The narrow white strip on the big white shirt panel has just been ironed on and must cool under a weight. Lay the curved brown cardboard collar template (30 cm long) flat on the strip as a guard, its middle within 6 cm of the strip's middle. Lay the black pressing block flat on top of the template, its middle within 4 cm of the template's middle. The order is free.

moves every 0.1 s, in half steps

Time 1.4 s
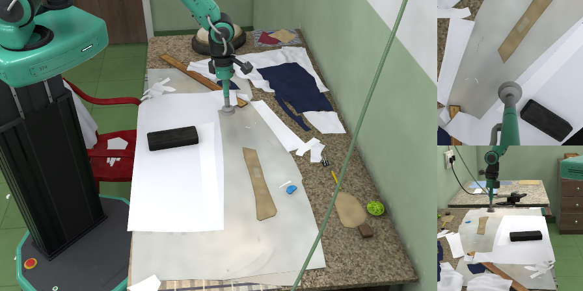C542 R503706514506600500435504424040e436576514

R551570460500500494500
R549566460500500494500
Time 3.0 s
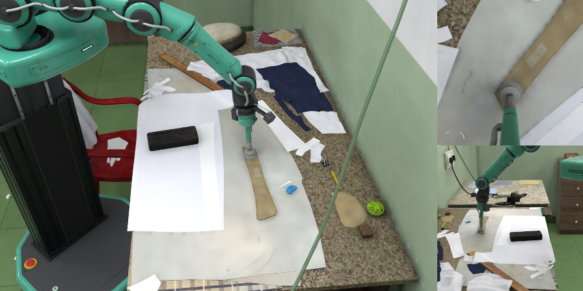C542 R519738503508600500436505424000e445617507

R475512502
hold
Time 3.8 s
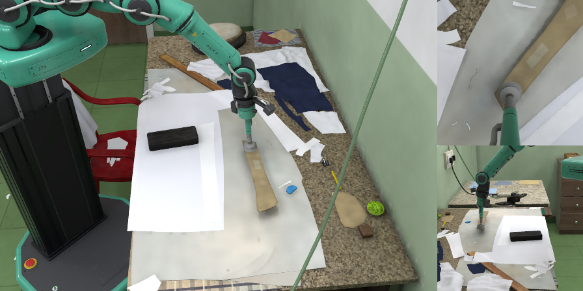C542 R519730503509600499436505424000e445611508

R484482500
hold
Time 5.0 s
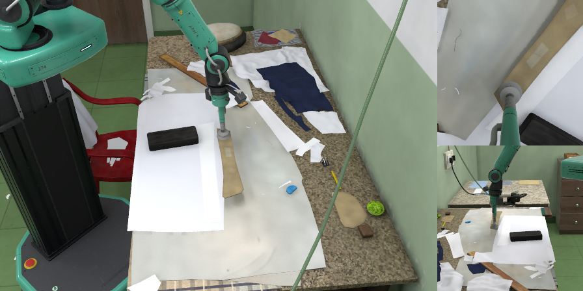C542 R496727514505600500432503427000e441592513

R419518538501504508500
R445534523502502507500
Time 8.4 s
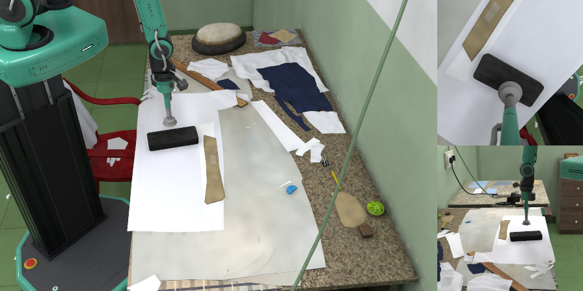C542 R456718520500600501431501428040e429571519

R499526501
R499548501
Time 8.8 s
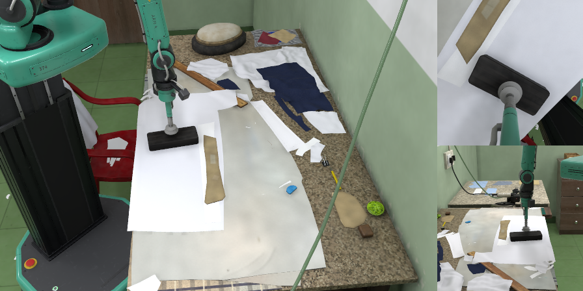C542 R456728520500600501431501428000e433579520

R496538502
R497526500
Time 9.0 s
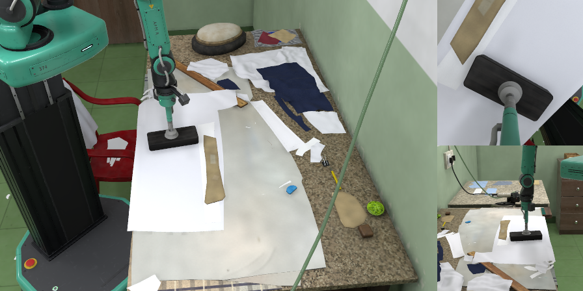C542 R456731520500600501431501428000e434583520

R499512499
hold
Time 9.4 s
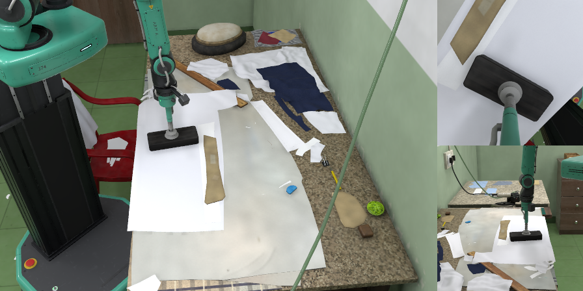C542 R456731520500600501431501428000e435584520

R497478500500490500500
R497464500499480499500
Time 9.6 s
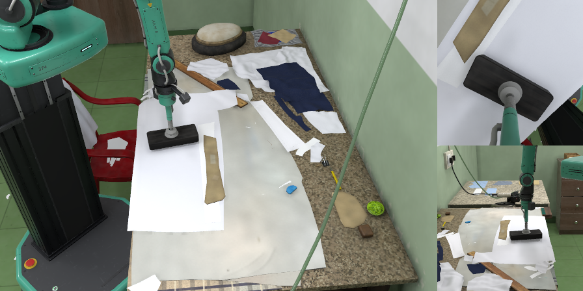C542 R456729520500600501434501424000e434582520

R497464500497474500500
R497472500497476500500
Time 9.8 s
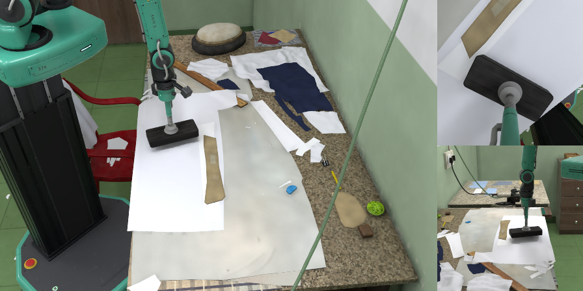C542 R456726520500600501440501420000e433578520

R497484500
R497494500499496499500
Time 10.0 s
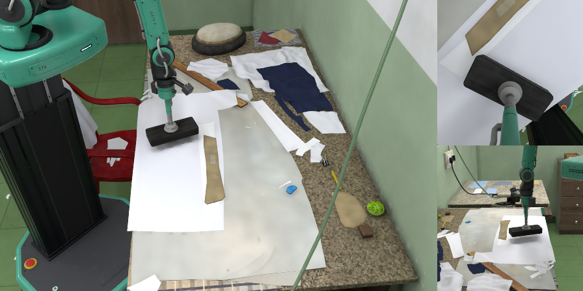C542 R456724520500600501445500416000e432577520

hold
hold
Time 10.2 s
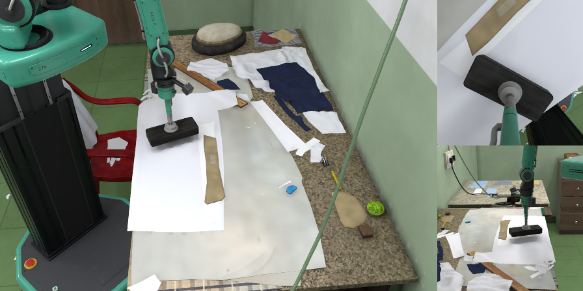C542 R456724520500600501446501416000e432577520

R502498494500494500500
R512498487500484500500
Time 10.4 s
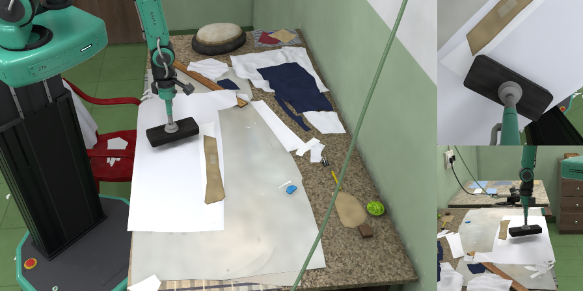C542 R457724519500600501448501414000e432577519

R520498478499476499500
R524498473497470500500
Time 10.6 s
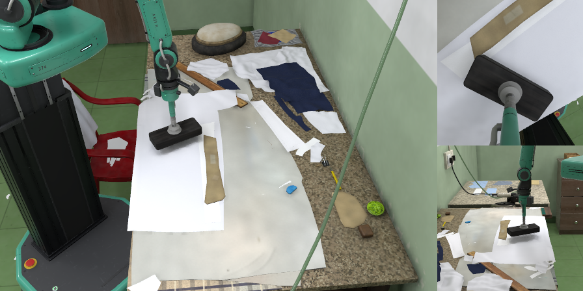C542 R460724517500600501457501410000e433577517

R528498469499466499500
R532498467499464499500
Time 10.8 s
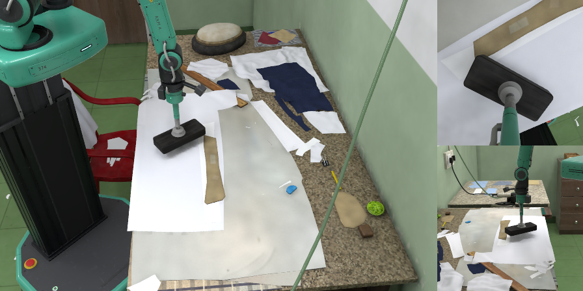C542 R464724513500600501469501405000e433578515

R530500466499462499500
R532498467499460499500
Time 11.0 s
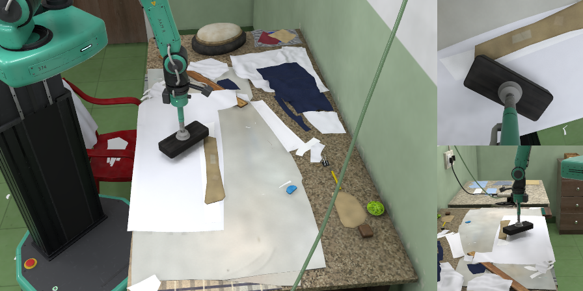C542 R467724510500600501483501401000e434579512

R532498467499460499500
R533498465499462499500
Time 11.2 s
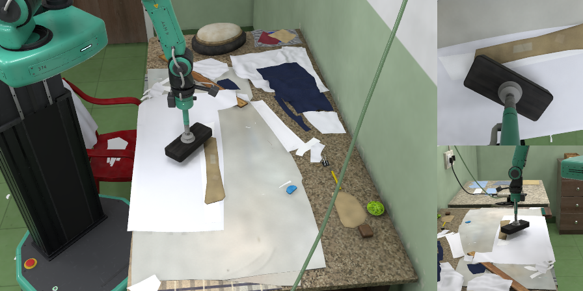C542 R471724506500600501498501400000e435580509

R530498466499462499500
R530498466499462499500
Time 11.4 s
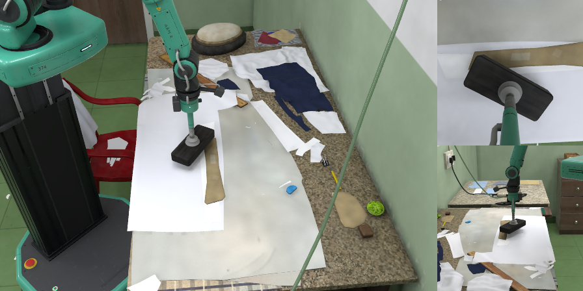C542 R475724502500600501512501401000e436581507

R532500467499462499500
R532502467499462499500
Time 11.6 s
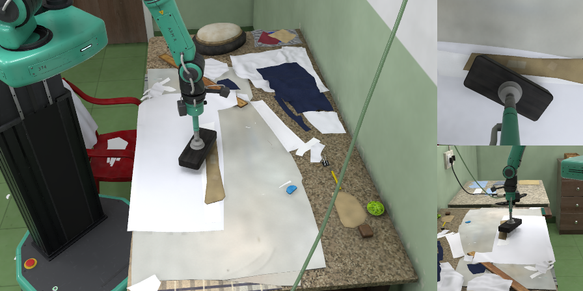C542 R479724499500600501526501404000e437583505

R532502467499462499500
R530504466499462499500
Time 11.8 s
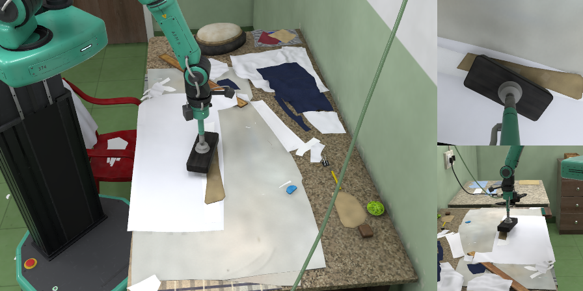C542 R482725496500600501537500407000e438585502

R528508469499464499500
R524510473499466499500
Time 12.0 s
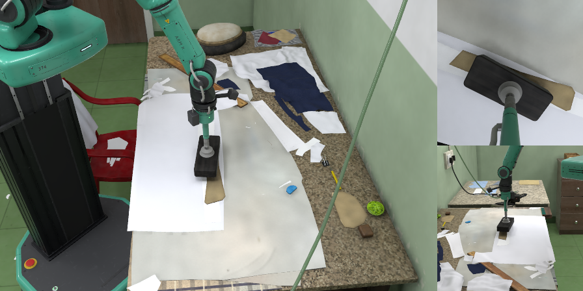C542 R486726492500600500552500414000e439587500

R516514482499472499500
R506520490499480499500
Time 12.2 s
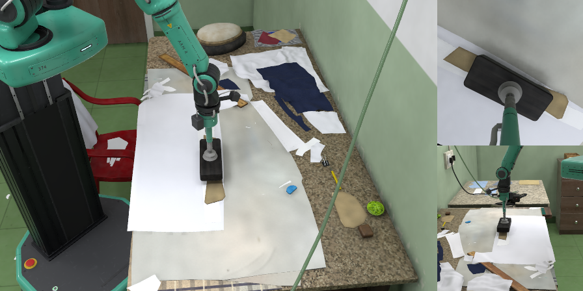C542 R488728490500600500560500420000e439590499

R500520497
R497518500500496500530
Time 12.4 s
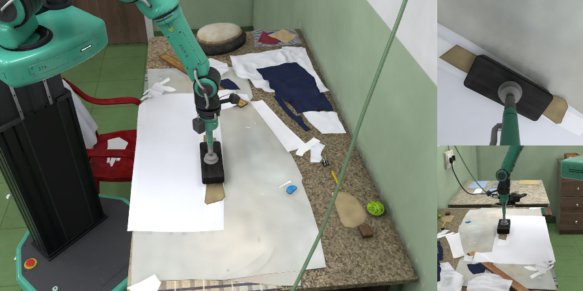C542 R489731490500600500562500421000e440592499

hold
R494504500
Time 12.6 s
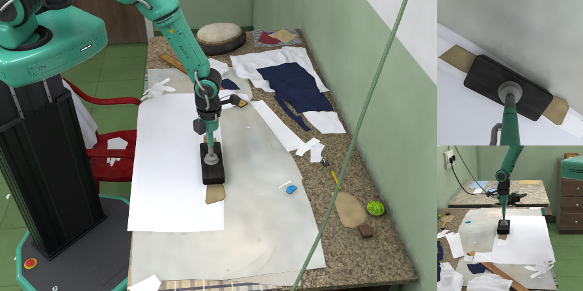C542 R489731490500600500562500422040e440593499

R494504500500502500500
hold
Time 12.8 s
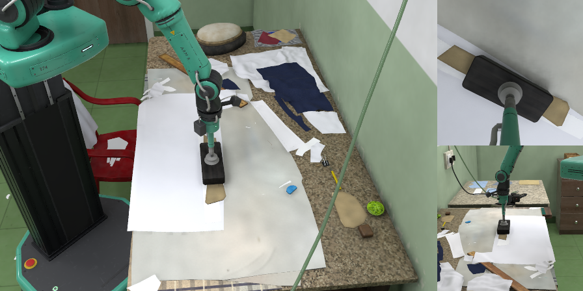C542 R489732490500600501562501422040e440594499

hold
hold
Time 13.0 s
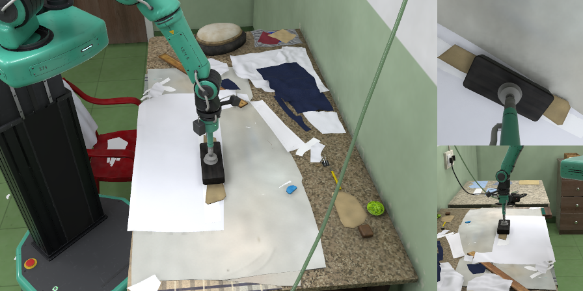C542 R489731490500600501562500421040e440593499

hold
R496482502
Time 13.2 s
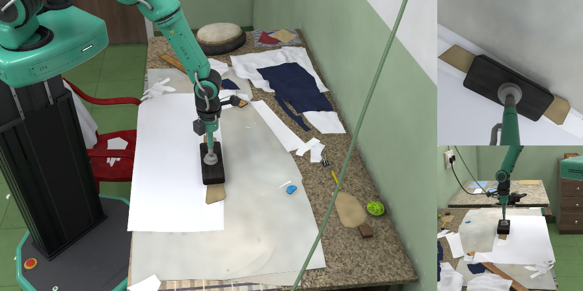C542 R489731490500600501562500421040e440593499

R496464502
R496444502
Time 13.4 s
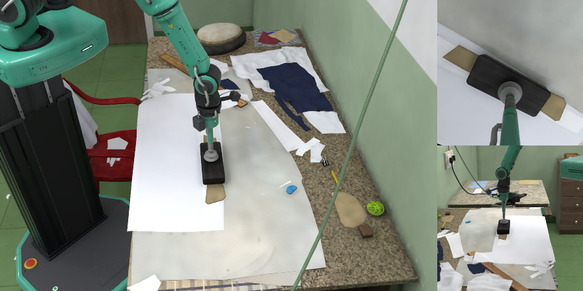C542 R489726490500600500562500421040e439590499

R494432500
R497422500
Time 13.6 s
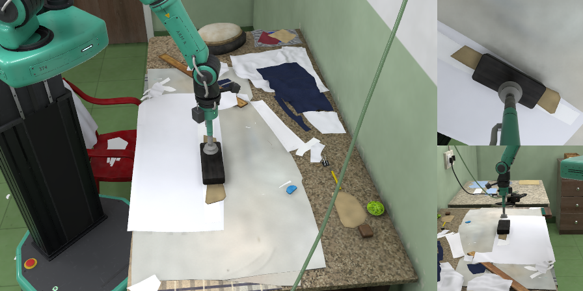C542 R489721490500600500562500421040e437584499

R494426500
R494438500
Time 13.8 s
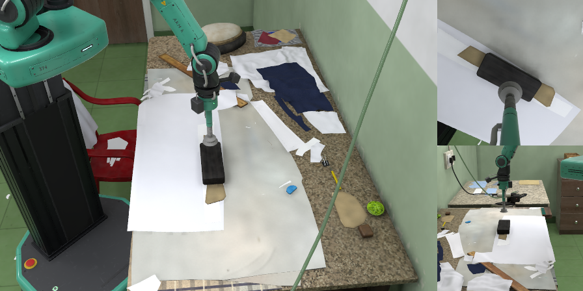C542 R488711490500600500562500421040e435577499

R494454500
R497476500
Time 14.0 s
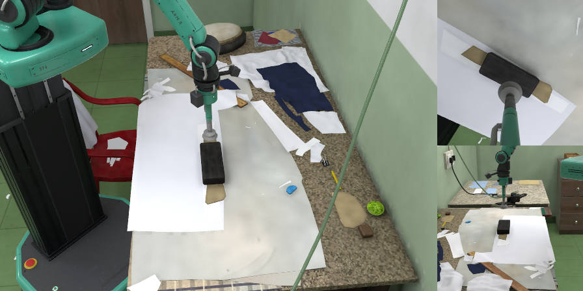C542 R489707490500600500562500421040e433574500

hold
hold
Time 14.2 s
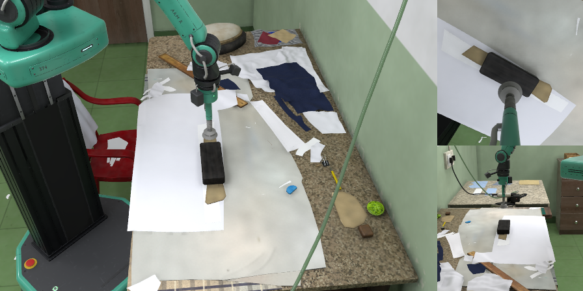C542 R489706490500600501562500421040e433573500

hold
hold
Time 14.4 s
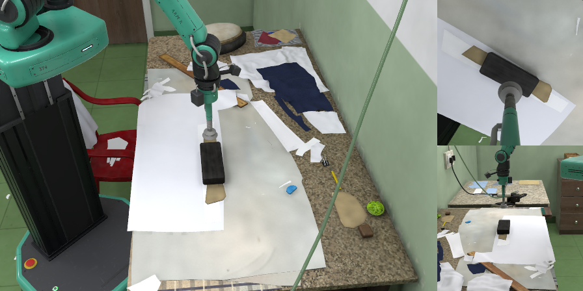C542 R489706490500600501562501421040e433573500

hold
hold
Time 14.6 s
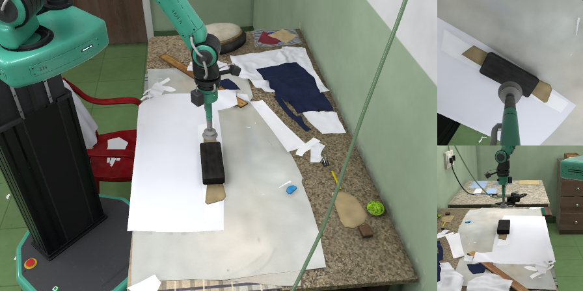C542 R489706490500600501562501421040e433573500

hold
hold
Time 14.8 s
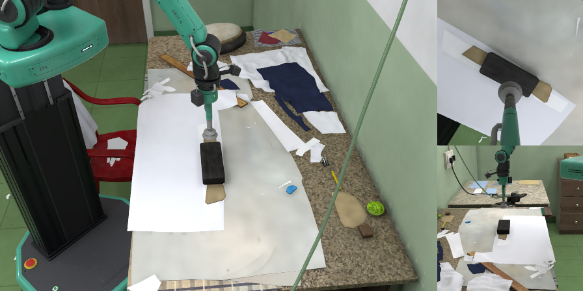C542 R489706490500600501562501421040e433573500

hold
hold
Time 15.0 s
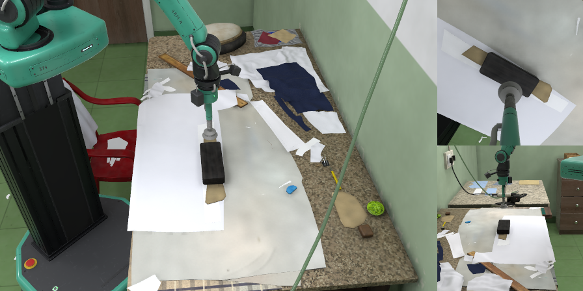C542 R489707490500600501562501421040e433573500

hold
hold
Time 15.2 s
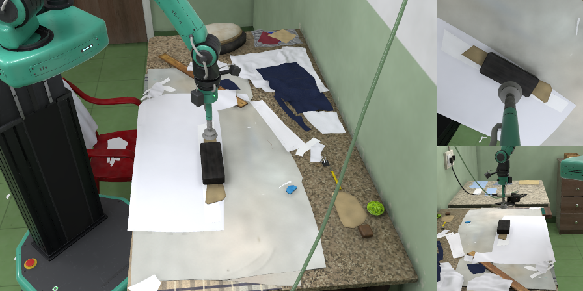C542 R489707490500600501562501421040e433573500

hold
hold
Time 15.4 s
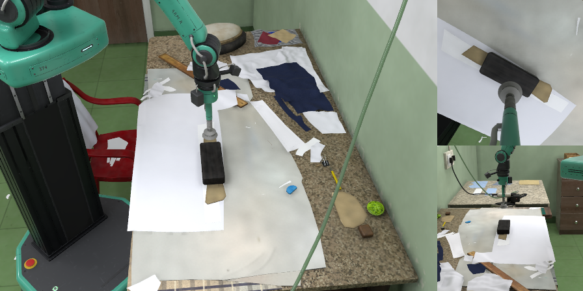C542 R489707490500600501562501421040e433573500

done
